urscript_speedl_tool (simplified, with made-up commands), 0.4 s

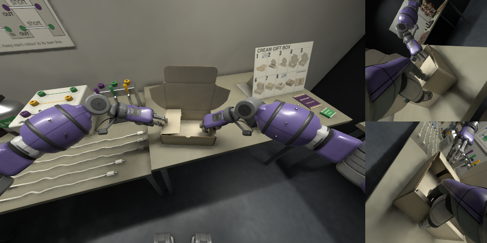R 132 486 354, 5 96 29, -100 3 4, 19, tips 10 25 127, 23 59 123, 6 58 123, -10 44 56. L -134 432 347, 23 90 36, -97 22 7, 42, tips 15 -39 125, 20 -86 129, 4 -106 126, -9 -30 77. Base. Head 0 50. Camera 521, 0 76 64, 100 0 0

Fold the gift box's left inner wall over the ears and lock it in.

right: speedl(in_tool([-0.006, -0.003, -0.021, 0.00, 0.00, 0.00]), a=5)
right: rq_move(255)
right: set_thumb([0.006, 0.041, -0.026])
right: set_index([-0.004, -0.019, -0.006])
right: set_middle([0.000, -0.019, -0.007])
right: set_ring([0.000, 0.000, 0.000])
left: speedl(in_tool([-0.011, 0.008, -0.010, 0.21, -0.01, -0.18]), a=5)
left: rq_move(132)
left: set_thumb([0.000, 0.000, 0.000])
left: set_index([0.000, 0.000, 0.000])
left: set_middle([0.000, 0.000, 0.000])
left: set_ring([0.000, 0.000, 0.000])
set_base([0.000, 0.000, 0.000])
set_head([0.00, 0.00])
